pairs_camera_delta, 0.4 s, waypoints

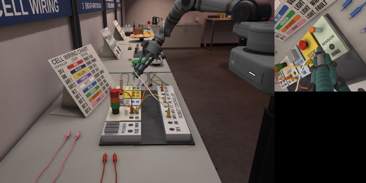R -7 -92 1186, -55 84 1, -8 -6 99, 16. Base. Camera 475, -2 -93 -37

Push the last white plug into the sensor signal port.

position x=+0 y=+14 z=+15 rotation rx=+0.4 ry=+0.2 rz=+0.1 grip=-7 | base forward=+0 left=+0 turn_left=+0.0
